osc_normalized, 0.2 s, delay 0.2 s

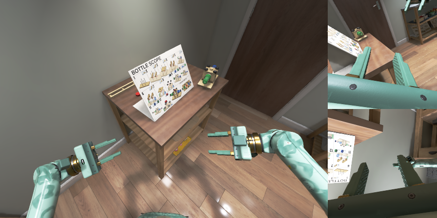R 394 -169 883, 16 88 -45, -96 5 -26, 54. L 358 202 882, 51 -86 0, -71 -41 -57, 42. Base. Head 3 48. Camera 160 5 1333, 67 4 -74, 5 -100 0

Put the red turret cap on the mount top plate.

[0.000, 0.000, 0.000, 0.000, 0.000, 0.000, 0.02, 0.000, 0.000, 0.000, 0.000, 0.000, 0.000, 0.24, 0.059, 0.158, -0.061, 0.000, 0.000]
